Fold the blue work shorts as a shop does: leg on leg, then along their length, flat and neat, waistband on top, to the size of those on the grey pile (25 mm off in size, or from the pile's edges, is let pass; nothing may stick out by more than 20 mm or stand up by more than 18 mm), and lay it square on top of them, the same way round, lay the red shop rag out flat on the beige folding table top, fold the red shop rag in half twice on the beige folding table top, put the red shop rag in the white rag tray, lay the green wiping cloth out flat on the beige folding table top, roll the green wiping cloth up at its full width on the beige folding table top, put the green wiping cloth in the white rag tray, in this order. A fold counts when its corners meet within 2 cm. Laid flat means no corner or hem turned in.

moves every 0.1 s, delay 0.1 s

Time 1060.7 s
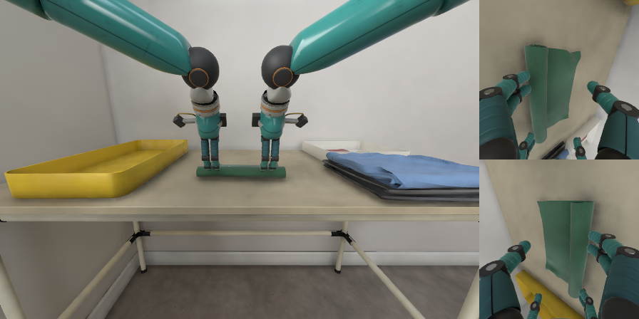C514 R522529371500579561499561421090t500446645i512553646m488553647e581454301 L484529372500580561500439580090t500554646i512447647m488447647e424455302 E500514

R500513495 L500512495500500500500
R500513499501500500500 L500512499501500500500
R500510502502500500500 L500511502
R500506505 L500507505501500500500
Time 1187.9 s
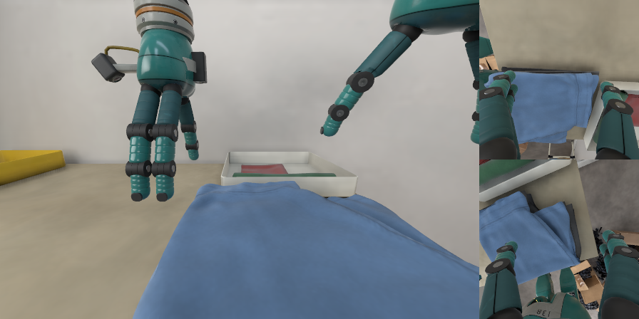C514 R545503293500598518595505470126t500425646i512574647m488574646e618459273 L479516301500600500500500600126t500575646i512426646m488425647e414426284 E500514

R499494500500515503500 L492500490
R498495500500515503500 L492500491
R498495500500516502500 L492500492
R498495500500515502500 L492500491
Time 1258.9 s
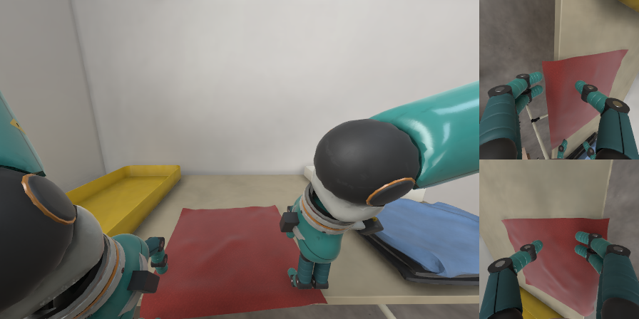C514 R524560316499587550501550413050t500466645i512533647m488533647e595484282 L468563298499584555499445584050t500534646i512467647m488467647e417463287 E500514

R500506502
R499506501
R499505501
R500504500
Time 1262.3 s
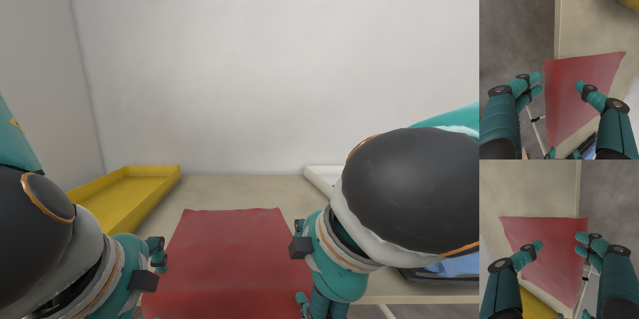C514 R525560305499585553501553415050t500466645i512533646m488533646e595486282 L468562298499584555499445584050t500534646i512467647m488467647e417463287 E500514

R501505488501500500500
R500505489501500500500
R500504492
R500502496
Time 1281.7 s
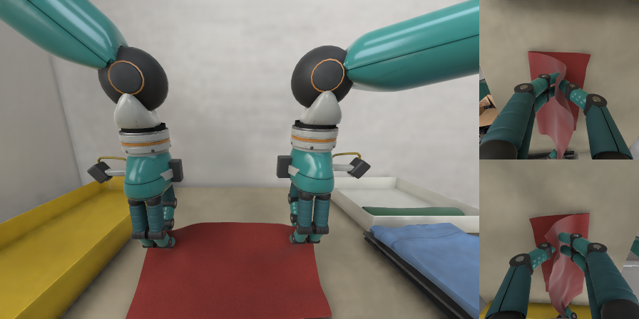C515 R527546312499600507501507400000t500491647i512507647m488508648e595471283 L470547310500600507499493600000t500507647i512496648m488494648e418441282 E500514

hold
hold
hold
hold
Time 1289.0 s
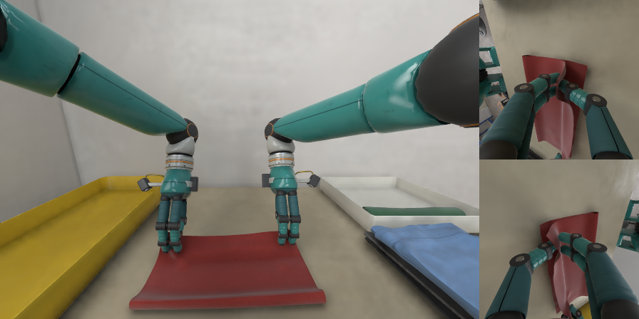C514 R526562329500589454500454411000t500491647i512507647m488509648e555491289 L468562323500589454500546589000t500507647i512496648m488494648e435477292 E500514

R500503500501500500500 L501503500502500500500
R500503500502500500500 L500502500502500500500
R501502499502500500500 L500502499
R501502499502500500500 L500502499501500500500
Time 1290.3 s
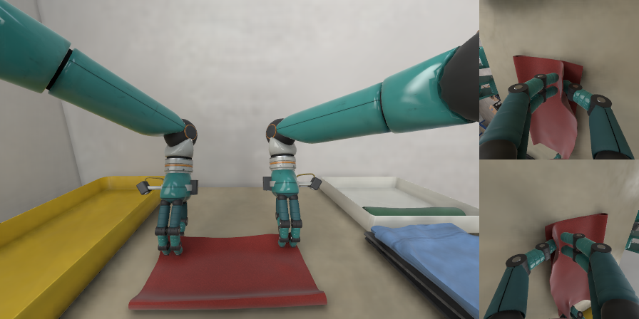C514 R527565330500592461500461408009t500487645i512512646m488512646e562491290 L468564324500592461500539592007t500513645i512489646m488488646e432476292 E500514

R500502503504500500500 L501502504505500500500t500503500m500497500
R501502503504500500500 L500502503505500500500
R500501503506500500500e511493500 L500501504506500500500
R500501503507500500500 L500501504507500500500t500499500
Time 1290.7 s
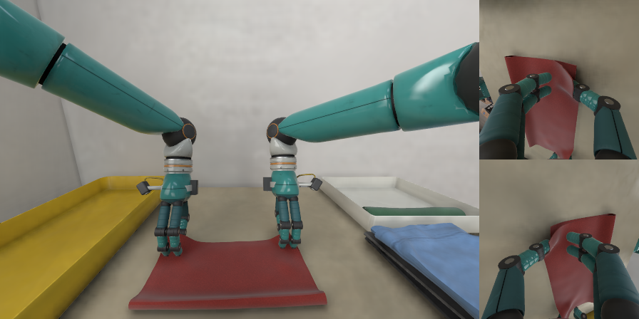C514 R527565331500594467500467406022t500480645i512519646m488519646e566490290 L468565326500595467500533595023t500521645i512481646m488481646e431474292 E500514

R500500503509500501500 L500500504509500500500e494486499
R499501502510500501500 L500501504510500500500
R500500503510500500500 L500501504510500500500
R500500503509500500500 L500501504510500500500
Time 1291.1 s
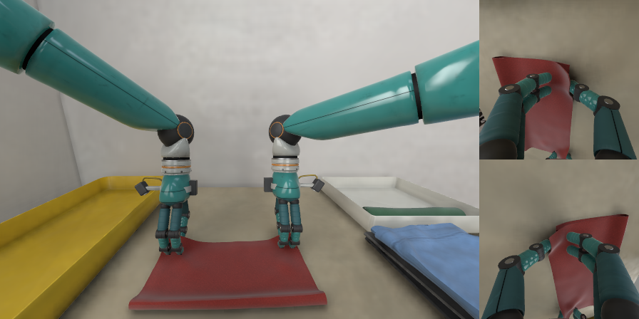C514 R527566333499598480500480402022t500480645i512519646m488519646e573487289 L469566328500598480500520598022t500520645i512481646m488481646e428469291 E500514

R500501503509500500500 L500500505509500500500
R501501504509500500500 L500499505509500500500
R500500504508500500500 L500500505508500500500
R500500504507500500500 L500500505507500500500
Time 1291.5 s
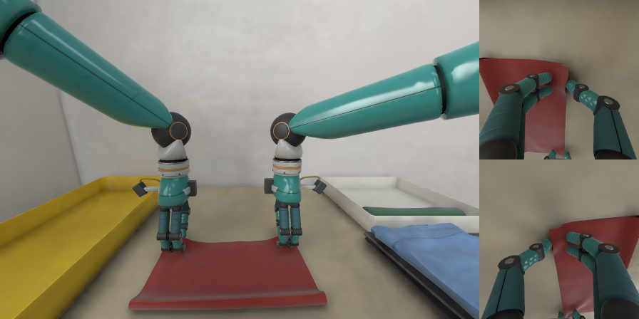C514 R527566335500600494500494400022t500480645i512519646m488519646e578485289 L469566331500600494500506600022t500520645i512481646m488481646e426464290 E500514

R499500504507500500500 L499500505507500500500e501491499
R500500503507500500500 L500500504507500500500
R501498502505500500500 L500499502505500500500
R500497500504500501500 L500497500503500500500
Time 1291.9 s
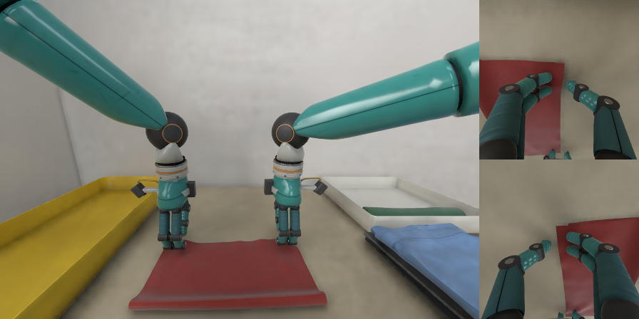C514 R527566336500600505500505400022t500480645i512519646m488519646e581484288 L468566333500600505500495600022t500520645i512481646m488481646e426461290 E500514

R499493500503500501500 L500493501503500500500
R500491500502500500500 L501491500502500500500
R501489499 L500489499502500500500
R500489497501500500500 L500488499
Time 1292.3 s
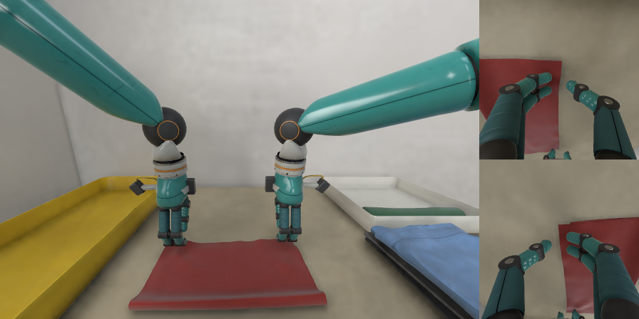C514 R527563337499600510500510400022t500480645i512519646m488519646e583482288 L469563333500600510500490600022t500520645i512481646m488481646e425458289 E500514

R500489494e505489500 L500488498
R501488492 L500487496
R501486491 L500486494e498487496
R500486490 L500485494
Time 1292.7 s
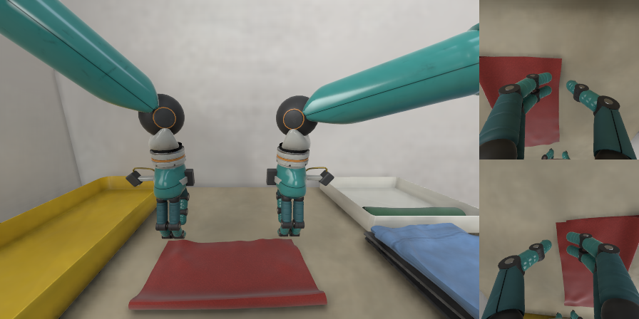C514 R527558334499599511500511401022t500480645i512519646m488519646e586478287 L469558332500599511500489599022t500520645i512481646m488481646e423453288 E500514

R500488490 L500488494
R499492492 L500493495
R499495496 L500495498
R500498499
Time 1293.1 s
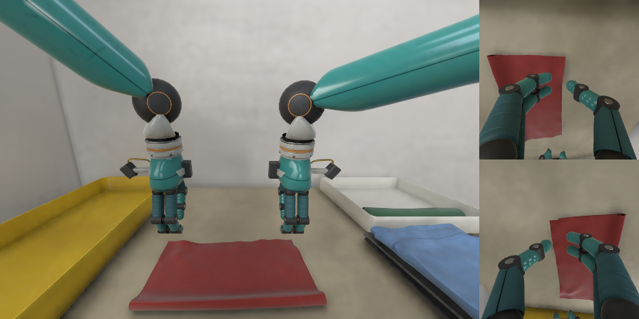C514 R527553330499599511500511401022t500480645i512519646m488519646e588475287 L469553330500599511500489599022t500520645i512481646m488481646e422449287 E500514

hold
hold
hold
R499503497502500500500 L500503497502500500500
R498506493505500500500 L501506494505500500500
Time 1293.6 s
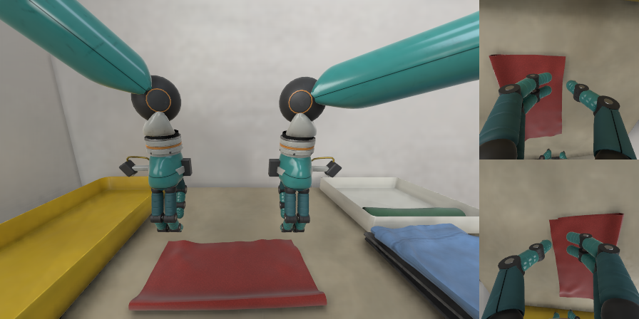C514 R527553330499599511500511401022t500480645i512519646m488519646e588474286 L469552330500599511500489599022t500520645i512481646m488481646e422449286 E500514

R497508490508500500500 L502508491508500500500
R497509489509500500500 L503510489509500500500e499499500
R498510489509500500500 L501511487509500500500e493507500
R499511490510500500500 L500511487510500500500e490510501
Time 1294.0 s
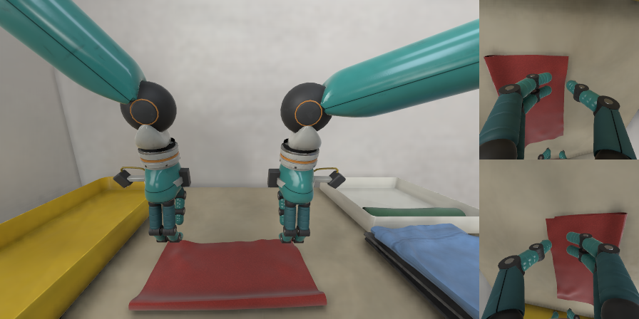C514 R526556326500598521500521402022t500480645i512519646m488519646e591475286 L469556326500598521500479598022t500520645i512481646m488481646e422447286 E500514

R500509493510500500500 L500509489510500500500
R501513492508500500500 L500513488508500500500
R500509495509500500500 L500508491509500500500
R499510495508500500500 L500509492508500500500
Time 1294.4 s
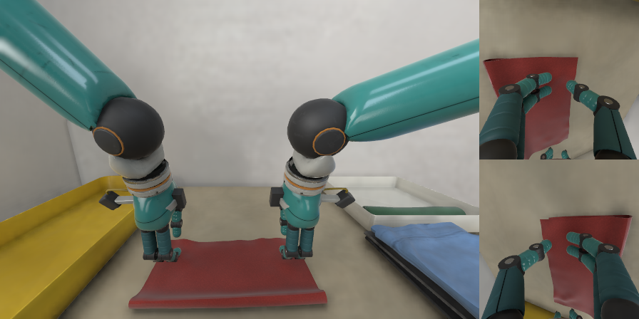C514 R526560323499594535500535406023t500480645i512519646m488519646e593478285 L469560321500594535501465594022t500520645i512481646m488481646e420451287 E500514

R499508497505500500500 L500508495505500500500
R499505499 L500506498
R500504499 L501505499501500500500
R500504499 L501504499
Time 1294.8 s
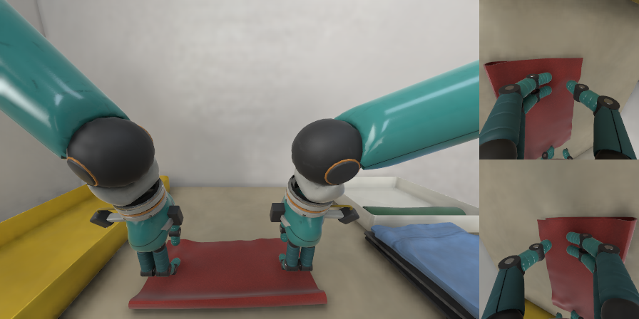C514 R525563322500591542500542409023t500480645i512519646m488519646e593481285 L469563319500591542500458591022t500520645i512481646m488481646e419455288 E500514

R500503500 L500503500
R501502500
L500501500
hold
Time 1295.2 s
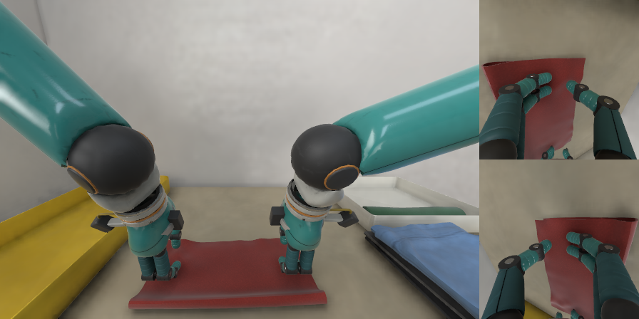C514 R525565322500591542500542409023t500480645i512519646m488519646e593482285 L469564319500590543500457590022t500520645i512481646m488481646e419456288 E500514

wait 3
R500501500
R500501499 L500501500
R499501499
R499501499 L500501499
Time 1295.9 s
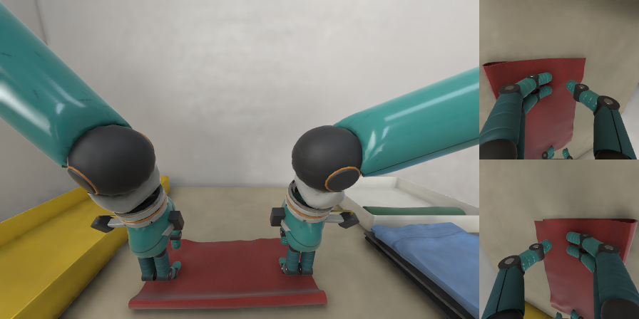C514 R525565321500591542500542409023t500480645i512519646m488519646e593482285 L469565319500590543500457590022t500520645i512481646m488481646e419457288 E500514

hold
hold
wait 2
R500500499 L500500499
R500500498 L499500498
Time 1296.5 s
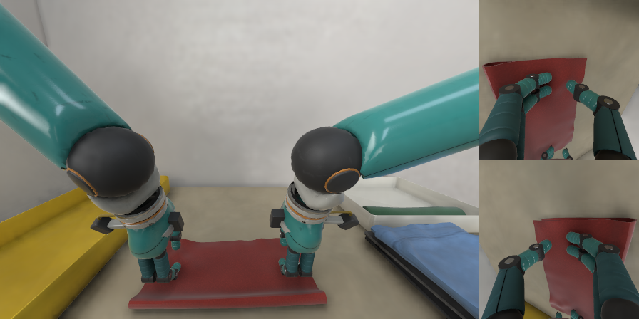C514 R525565321500591542500542409023t500480645i512519646m488519646e592482285 L469565319500590543500457590022t500520645i512481646m488481646e419457288 E500514

R500501497 L499500498
R500501497 L500500498
R500500497 L500500498
R501499498 L500500498
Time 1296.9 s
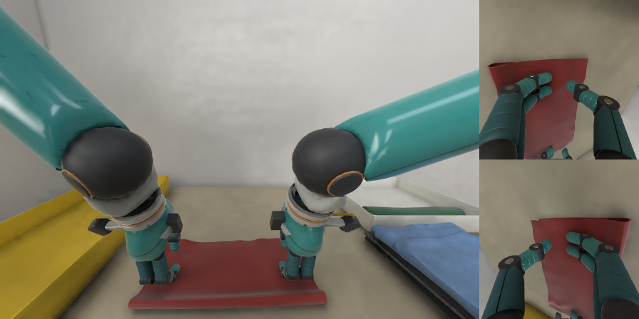C514 R525565320500591542500542409023t500480645i512519646m488519646e593482285 L469565318500590543500457590022t500520645i512481646m488481646e419457288 E500514

L500500498
R500500499
hold
hold
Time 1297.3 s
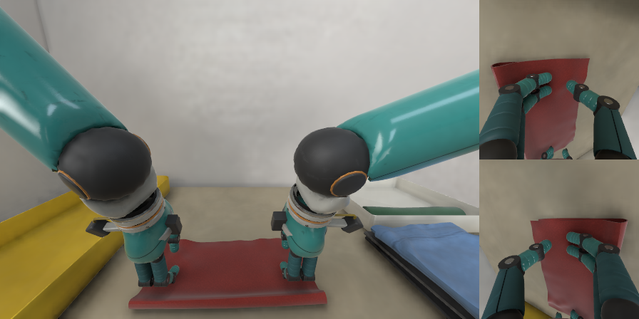C514 R525565319500591542500542409023t500480645i512519646m488519646e593482284 L469565317500590543500457590022t500520645i512481646m488481646e418457288 E500514

hold
hold
L501500499
R500500499
L500501500
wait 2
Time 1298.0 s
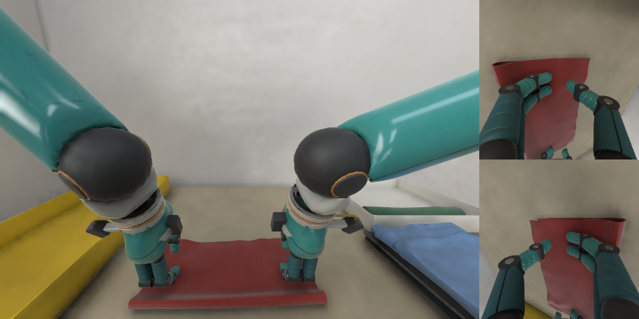C514 R525565319500591542500542409023t500480645i512519646m488519646e593482284 L469565317500590543500457590022t500520645i512481646m488481646e419457288 E500514

hold
R500500499 L500500499
L500500498
R500500498 L500500497
R500501497 L500500497
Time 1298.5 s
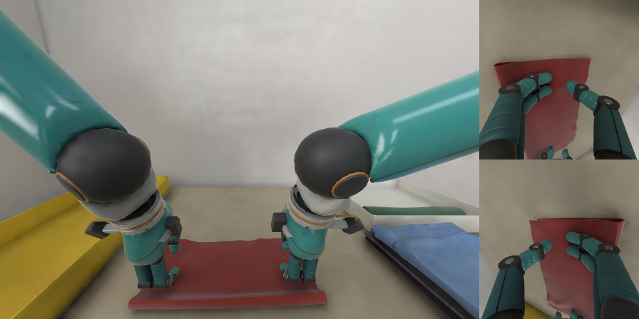C514 R525565319500591542500542409023t500480645i512519646m488519646e593482284 L469565316500590543500457590022t500520645i512481646m488481646e419457288 E500514

hold
R500500498 L500500499
hold
hold
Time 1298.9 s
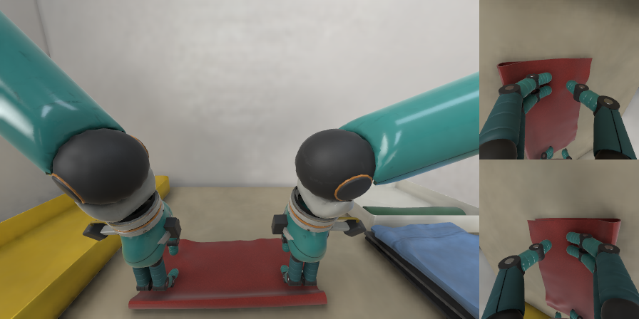C514 R525565318500591542500542409022t500480645i512519646m488519646e593483284 L469565316500590543500457590022t500520645i512481646m488481646e418457288 E500514

hold
hold
R500501500 L500501499
hold
R500501499
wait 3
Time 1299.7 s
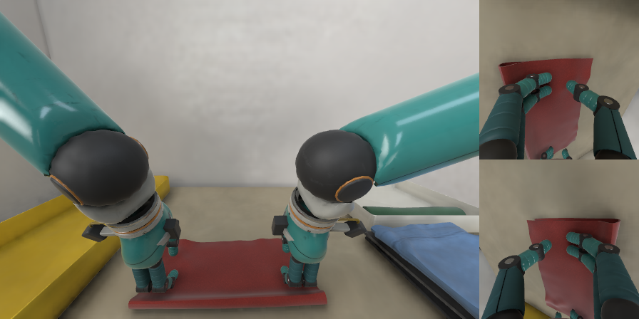C514 R525566317500591542500542409022t500480645i512519646m488519646e593483284 L469565315500590543500457590022t500520645i512481646m488481646e418458288 E500514

R500500499 L500501499
R500500498i500500501
R500500498 L500500498
R500500498 L500500497
R500500498 L500500498
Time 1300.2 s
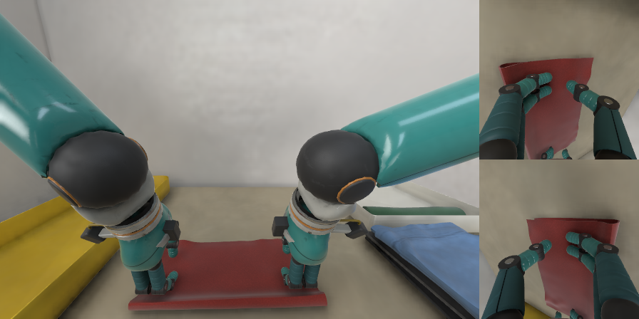C514 R525566317500591542500542409022t500480645i512518647m488519646e593483284 L469565315500590543500457590022t500520645i512481646m488481646e418458288 E500514

L500500499
R500500499
hold
Ri500501500
hold
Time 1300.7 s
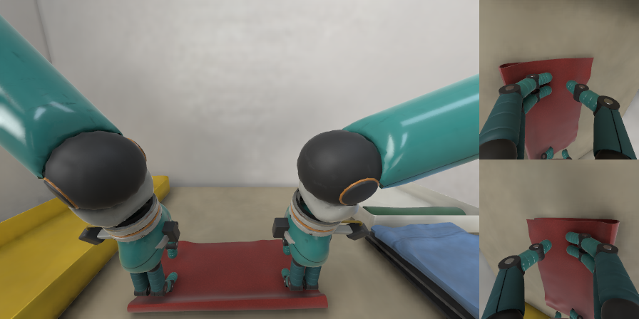C514 R525566316500591542500542409022t500480645i512518647m488519646e593483284 L469565314500590543500457590022t500520645i512481646m488481646e418458288 E500514

hold
Ri500502500 L500499500
R499499500
R500498500 L500499500
R500498500i500501500 L499498500
R500498500i500499500
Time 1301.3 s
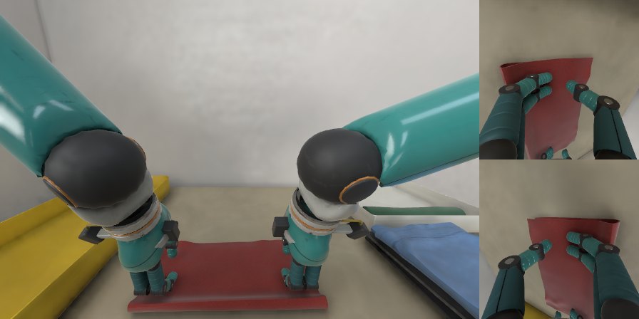C514 R525565316500591542500542409023t500480645i512520647m488519646e593483284 L469565314500590543500457590022t500520645i512481646m488481646e418458288 E500514

Ri500499500 L500499499
hold
hold
hold
R500500499e499496500 L501500499
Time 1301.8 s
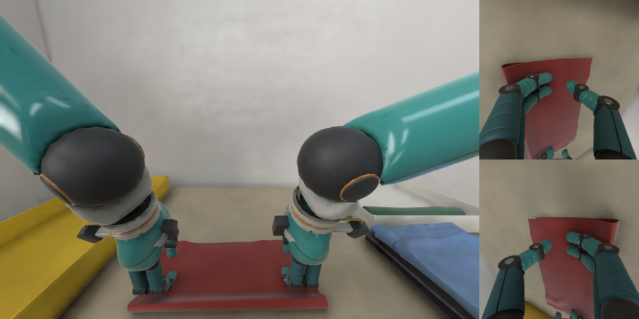C514 R525565316500591542500542409022t500480645i512519647m488519646e593482284 L469565314500590543500457590022t500520645i512481646m488481646e418457288 E500514

R500500498 L501500498
R499499496 L500500496
R500501494 L500501495
R500500495 L500499495
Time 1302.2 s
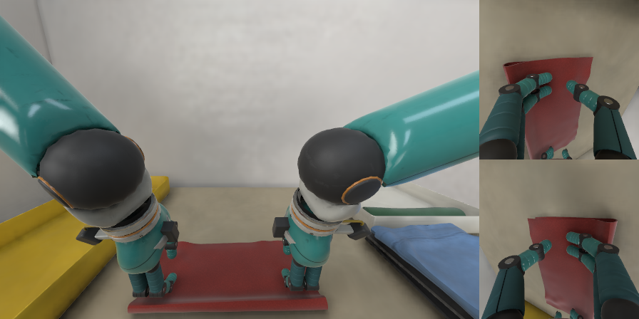C514 R525565315500591542500542409022t500480645i512519647m488519646e593482284 L469565313500590543500457590022t500520645i512481646m488481646e418458288 E500514

R501500495 L500499495
R501500495 L500500495
R500500495 L500501494
R500500495 L500501494
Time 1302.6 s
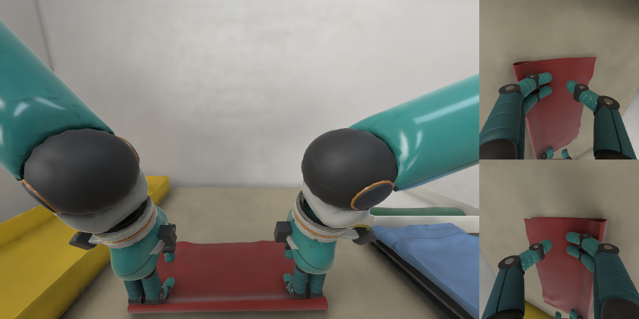C514 R525565313500591542500542409022t500480645i512519647m488519646e594482284 L469565311500590543500457590022t500520645i512481646m488481646e418458287 E500514

R500500495 L500500495
R500500495 L500500495
R500500494 L500500495
R500501494 L500500495
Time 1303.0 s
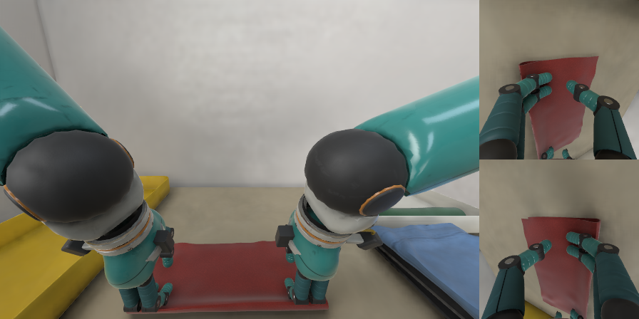C514 R525565310500591542500542409022t500480645i512519647m488519646e594483284 L469565308500590543500457590022t500520645i512481646m488481646e417458287 E500514

R501501495 L500500495
R500500495 L500500494
R500500494 L500500494
R500500495 L500500496
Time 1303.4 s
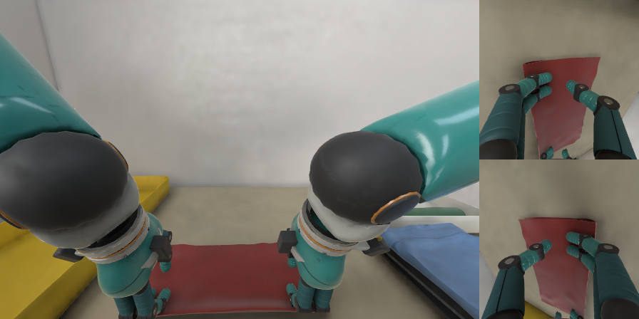C514 R525565308500591542500542409022t500480645i512519647m488519646e594483284 L469565306500590543500457590022t500520645i512481646m488481646e417459287 E500514

R500500497 L500500498
L500500499
R500500499
hold
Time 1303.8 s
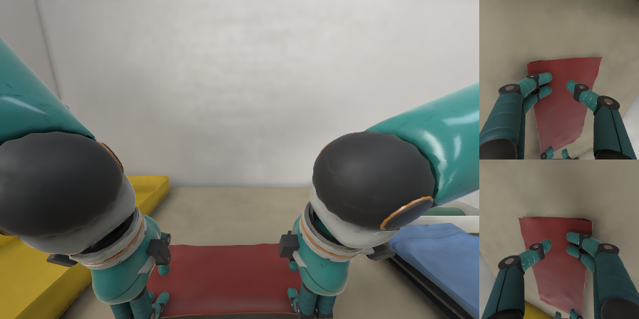C514 R525565307500591542500542409022t500480645i512519647m488519646e594483283 L469565305500590543500457590022t500520645i512481646m488481646e417459287 E500514

hold
R500500499 L500500498
L500500497
R500500497 L500500496
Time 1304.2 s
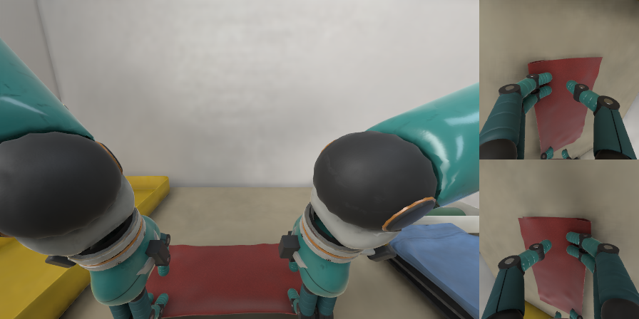C514 R525565306500591542500542409022t500480645i512519647m488519646e594483283 L469565304500590543500457590022t500520645i512481646m488481646e417459288 E500514

R500500496 L500500496
R500501496 L500500496
R500501496 L500500497
R500500495 L500500497
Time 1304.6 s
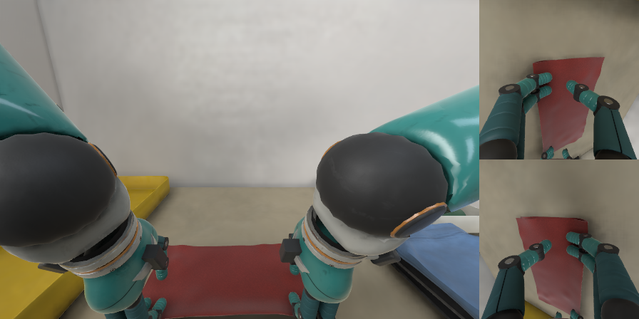C514 R525565305500591542500542409022t500480645i512519647m488519646e594484283 L469565302500590543500457590022t500520645i512481646m488481646e417459288 E500514

R500500496 L500499496
R500500497 L500499497
L500500498
R500500499 L500500498
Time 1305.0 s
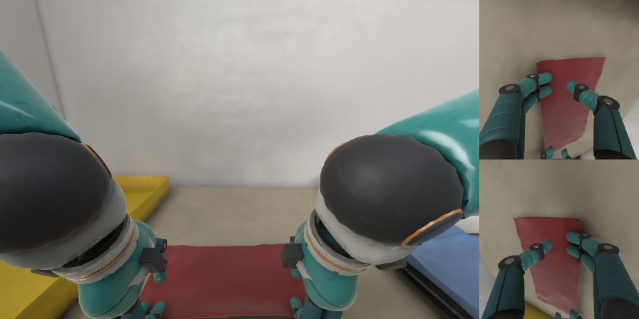C514 R525565303500591542500542409022t500480645i512519647m488519646e594484283 L469565301500590543500457590022t500520645i512481646m488481646e417459288 E500514

hold
hold
hold
R499498500 L500498501
R499496500 L500496501
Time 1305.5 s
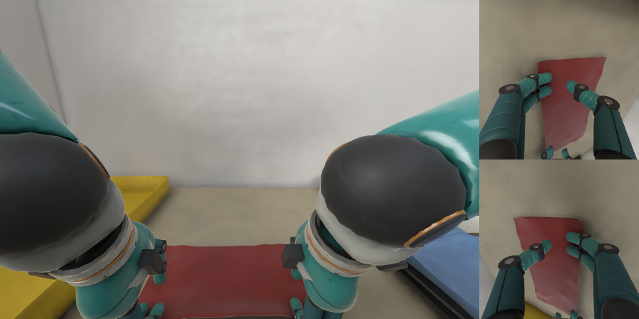C514 R525565303500591542500542409022t500480645i512519647m488519646e594484283 L469565301500590543500457590022t500520645i512481646m488481646e417460288 E500514

R499494500 L501494500
R501493499 L500493499
R501492500 L500492499
R500492500 L500492500499499499500
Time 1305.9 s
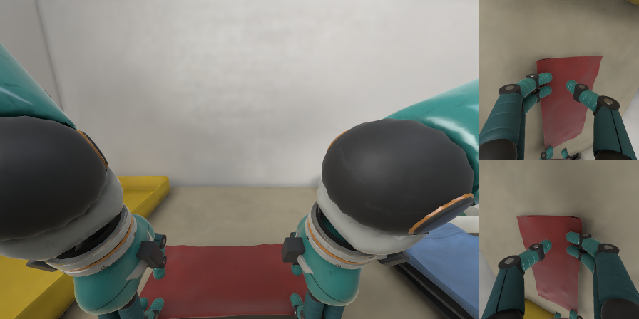C514 R525562302500591542500542409022t500480645i512519647m488519646e594483283 L469562301500590543500457590022t500520645i512481646m488481646e417457287 E500514

R502491500 L501492501497494498500
R504491499499500500500 L502493502495488496500
R507491498498500500500 L504493504494486495500
R510491498 L505493506494486495500
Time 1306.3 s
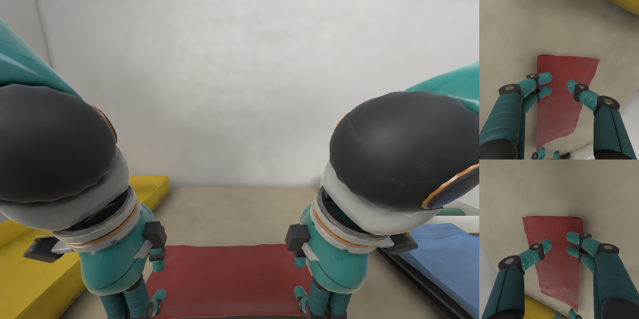C514 R526558302500591541500541409022t500480645i512519647m488519646e596480283 L470558301499593538488463592022t500520645i512481646m488481646e416455286 E500514

R513490497499500500500 L507493507493486495500e503492499
R515489496498500500500 L508494508493486496500
R518489495498500500500 L511494508494486495500
R519491494498500500500 L511494508494486495500
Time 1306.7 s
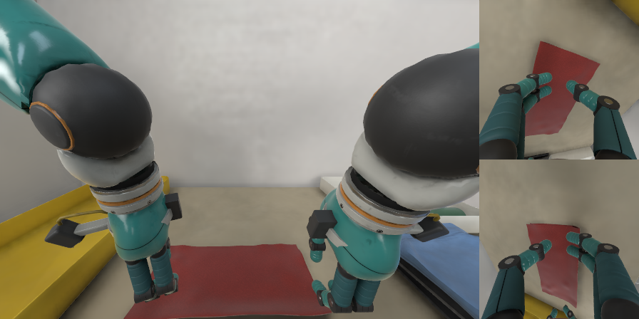C514 R533554301499592539500539408022t500480645i512519647m488519646e602475280 L473556304499596528465473590022t500520645i512481646m488481646e416452286 E500514

R516493494 L509495508495489496500
R512494496 L506497506496492497500
R507497498 L503499503
R502499500
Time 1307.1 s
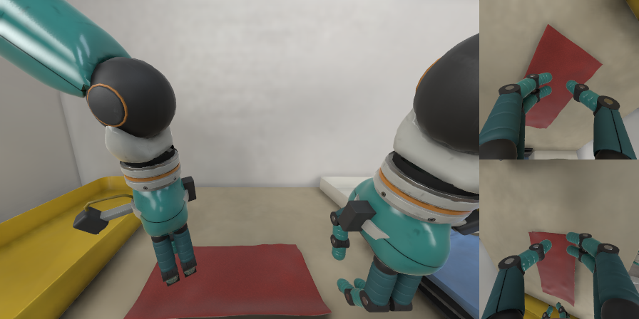C514 R539551298499592538500538408022t500480645i512519647m488519646e609471275 L477554307500598521450482585022t500520645i512481646m488481646e417452286 E500514

hold
hold
R503497499 L503500501499496500500t500505500i500495500m500495500
R507495498499500500500 L508500503498491499500t500514500i500487500m500487500
R510493496 L512500505498487499500t500521500i500479500m500479500
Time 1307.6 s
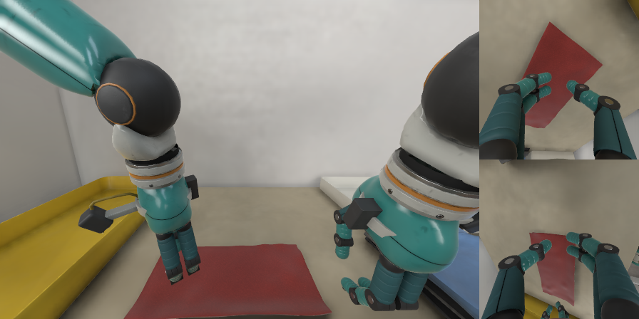C514 R540550298499593538500538407022t500480645i512519647m488519646e610470275 L478554307500598520447483583026t500522645i512479646m488479646e418452286 E500514

R512492495 L514500506497484498500t500526500i500474500m500474500
R512492496 L514500507496483498500t500527500i500472500m500472500
R510493496499500500500 L513500507496483498500t500526500i500471500m500471500
R509493496 L513501505497483498500t500529499i500476500m500476500e514503504
